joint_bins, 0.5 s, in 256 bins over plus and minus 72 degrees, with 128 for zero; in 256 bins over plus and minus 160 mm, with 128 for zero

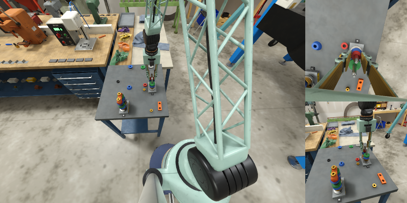R joints -15 40 115 0 25 16, 698 180 133, 0 0 -100, 0 -100 0, 37. Torso joints 260. Camera 47 207 794, 51 -3 -86, -5 -100 0

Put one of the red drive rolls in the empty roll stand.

128 130 128 129 126 127 68 128
